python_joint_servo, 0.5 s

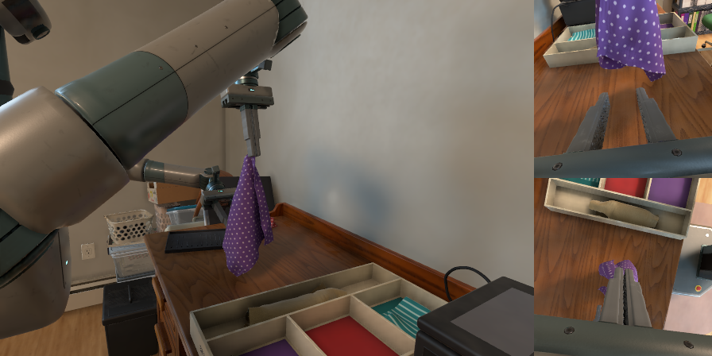R joints 126 -7 -100 70 -56 104 -17, 540 95 346, 0 -26 -97, -100 0 0, 2. L joints 66 66 -77 99 145 -58 -83, 562 233 103, 0 -91 -41, -100 0 0, 41. Torso joints 580. Base. Camera 158 -584 423, 52 84 -18, 85 -52 2
right.servo_j([2.201, -0.118, -1.754, 1.227, -0.979, 1.813, -0.296])
right.gripper.move(0.002)
left.servo_j([1.159, 1.149, -1.346, 1.719, 2.535, -1.009, -1.453])
left.gripper.move(0.041)
torso.move(0.580)
base.move(0.000, 0.000, 0.000)

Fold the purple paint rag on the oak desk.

right.servo_j([2.201, -0.116, -1.742, 1.237, -0.996, 1.813, -0.349])
right.gripper.move(0.000)
left.servo_j([1.155, 1.150, -1.344, 1.719, 2.540, -1.009, -1.458])
